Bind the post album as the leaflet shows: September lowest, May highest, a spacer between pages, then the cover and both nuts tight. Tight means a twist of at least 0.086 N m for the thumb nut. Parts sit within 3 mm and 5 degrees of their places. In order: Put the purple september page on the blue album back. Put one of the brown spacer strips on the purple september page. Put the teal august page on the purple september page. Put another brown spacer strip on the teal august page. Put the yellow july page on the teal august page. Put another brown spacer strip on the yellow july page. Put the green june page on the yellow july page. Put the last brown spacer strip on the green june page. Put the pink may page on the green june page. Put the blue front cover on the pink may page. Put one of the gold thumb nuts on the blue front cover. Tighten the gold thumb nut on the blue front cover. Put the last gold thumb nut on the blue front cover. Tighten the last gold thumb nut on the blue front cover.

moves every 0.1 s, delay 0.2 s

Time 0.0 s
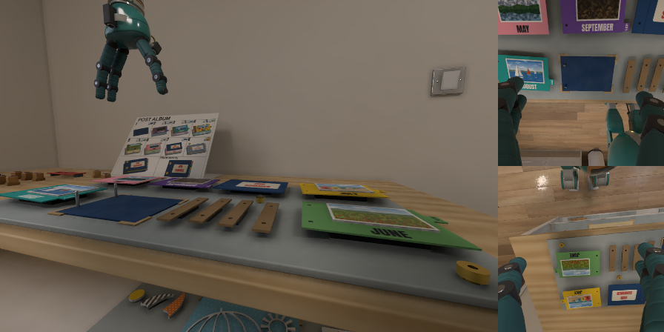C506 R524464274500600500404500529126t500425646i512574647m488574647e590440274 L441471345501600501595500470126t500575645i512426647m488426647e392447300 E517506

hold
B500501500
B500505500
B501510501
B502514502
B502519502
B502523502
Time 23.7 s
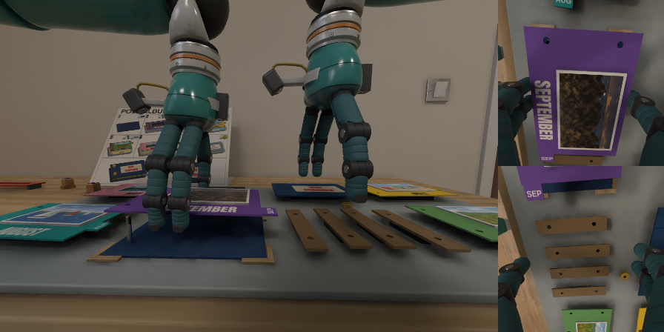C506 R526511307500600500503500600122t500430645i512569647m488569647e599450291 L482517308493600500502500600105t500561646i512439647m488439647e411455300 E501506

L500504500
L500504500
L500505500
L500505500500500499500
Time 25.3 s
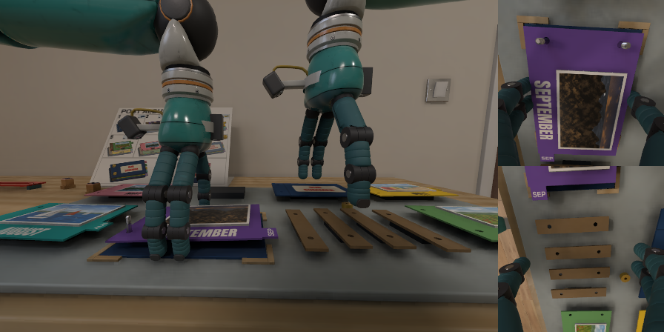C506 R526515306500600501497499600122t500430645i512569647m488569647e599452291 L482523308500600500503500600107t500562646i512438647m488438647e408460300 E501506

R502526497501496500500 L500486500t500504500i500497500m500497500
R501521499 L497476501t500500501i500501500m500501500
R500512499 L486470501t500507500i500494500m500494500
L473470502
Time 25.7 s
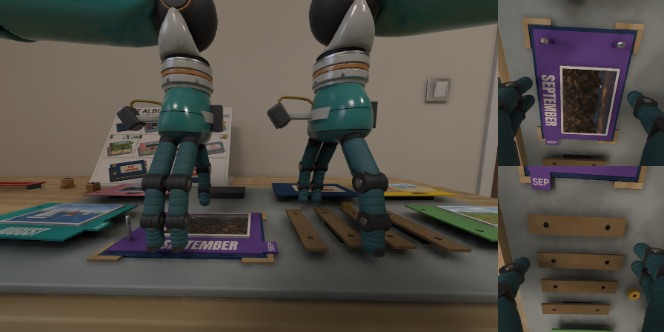C506 R527525305500600502492498600122t500430645i512569647m488569647e600457291 L480516308500600500503500600112t500565646i512436647m488436647e407457299 E501506

L461482502500501500500t500506499e466491477
L453493502500502500500i500498499m500498499e460495471
L451499502e460498468
Rt500505500i500496500m500496500 L451499502499501500500
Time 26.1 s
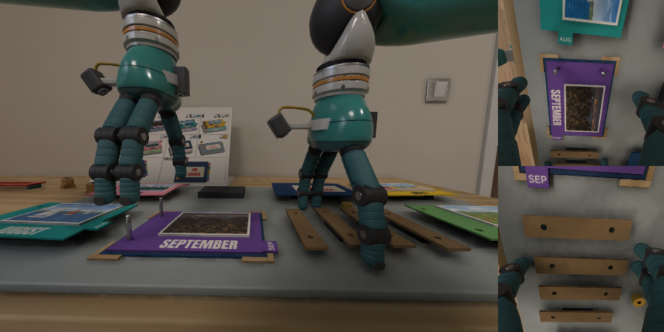C506 R527524305500600502492498600122t500430645i512569647m488569647e600458292 L466509309500600501505499600124t500571646i512430647m488430647e394452289 E501506

Rt500513500i500488500m500488500 L451500502499502500500m500499500
Ri500488500m500488500 L450500502
Rt500508500i500490500m500490500 L451500502
Rt500497501i500502500m500499501 L453500502500501501500
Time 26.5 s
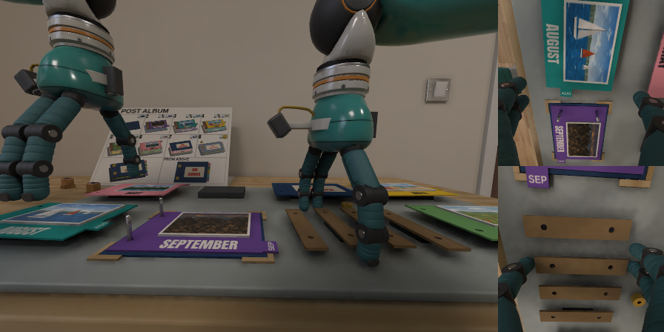C506 R527525305500600502492498600104t500439645i512558647m488562646e600458292 L441509310500600500507500600126t500572645i512429646m488429646e378453274 E501506

Rt500501502i500502501m500496502 L460499502500502501500
Ri500501501 L469499502
Rt500507501i500496501m500494501 L484500501
Ri500496500m500494500 L495500500500500500500
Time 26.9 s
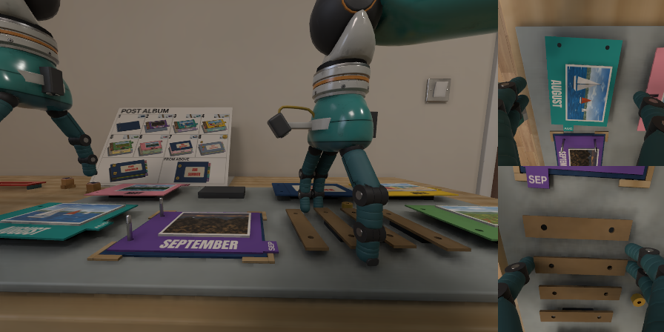C506 R527525305500600502492498600106t500437646i512559647m488561647e600458292 L427509310500600500509500600126t500572645i512429646m488429647e371453261 E501506

hold
Rt500505500m500492500
R500498500t500505500i500498500m500491501
R500488500t500506500
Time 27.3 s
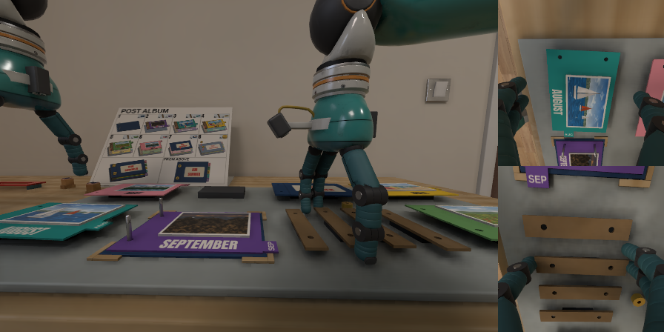C506 R527525305500600502492498600102t500439646i512555648m488561646e600458292 L425508310500600500509500600126t500572645i512429646m488429647e370453260 E501506

R498477500
R488468501
R476466501e478480507
R461478501e465485514
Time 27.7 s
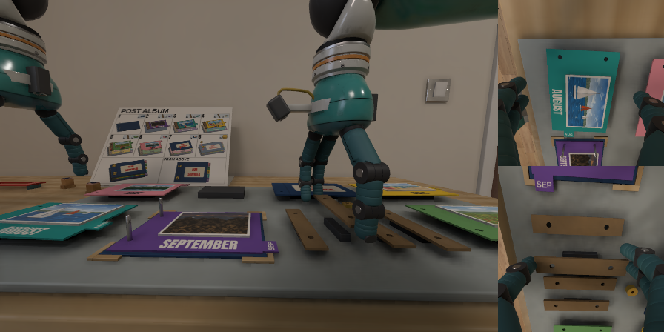C506 R525516305500600502492498600101t500439646i512553648m488561646e599454292 L425508310500600500509500600126t500572645i512429646m488429647e370453260 E501506

R451493502e452494519
R446500503e449498518
R445500503
R446500502500501500500
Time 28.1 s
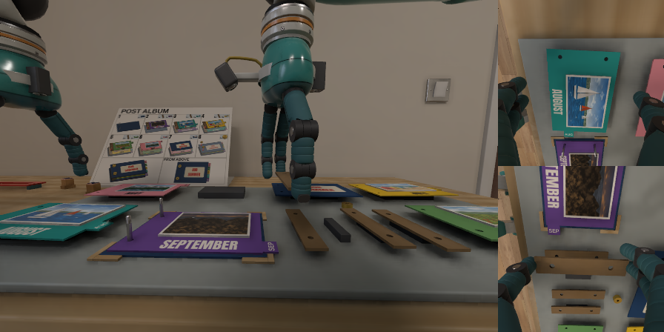C506 R503511306500600501492499600101t500439646i512553648m488561646e580449299 L425509310500600500509500600126t500572645i512429646m488429647e370453260 E501506

R446500502
R446500502
R449501503
R461505502501501501500e463503497
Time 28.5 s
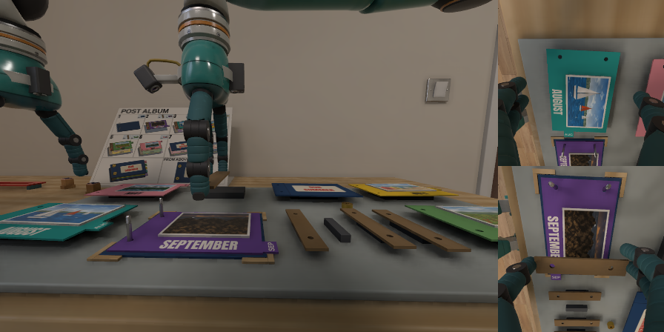C506 R479510307501600501493499600101t500439646i512553648m488561646e556450302 L425509310500600500509500600126t500572645i512429646m488429647e370453260 E501506

R474509501e476503498
R488507501e489502499
hold
L500501500
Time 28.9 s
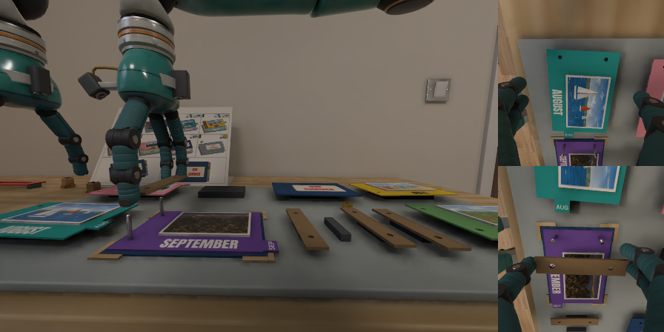C506 R470513308501600502494498600101t500439646i512553648m488561646e544452301 L425508310500600500509500600126t500572645i512429646m488429647e370453260 E501506

hold
hold
R497500499
R494501499
R493501498
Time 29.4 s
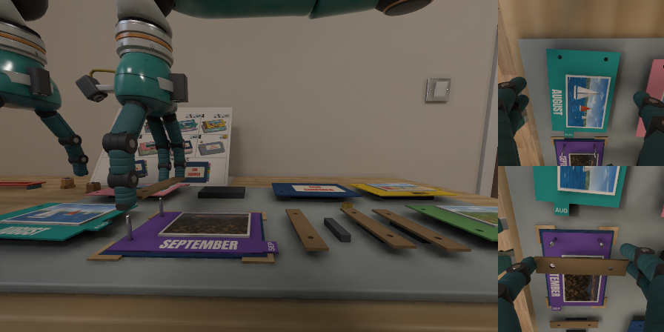C506 R470513308500600502494498600101t500439646i512553648m488561646e544452301 L425509310500600500509500600126t500572645i512429646m488429647e370453260 E501506

R494502498
R494502498
R494502498
R494501498
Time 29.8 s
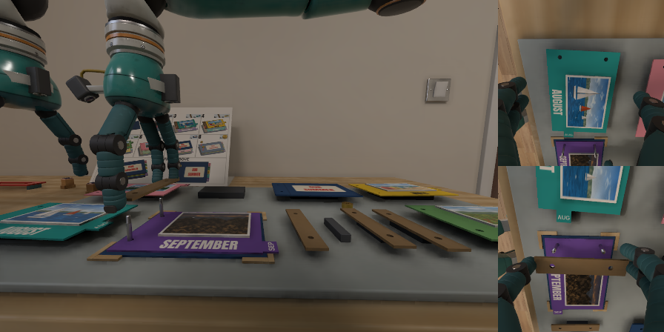C506 R466514307500600502494498600101t500439646i512553648m488561646e541452300 L425509310500600500509500600126t500572645i512429646m488429647e370453260 E501506

R495501499
R497503500
R499505500
R500505499
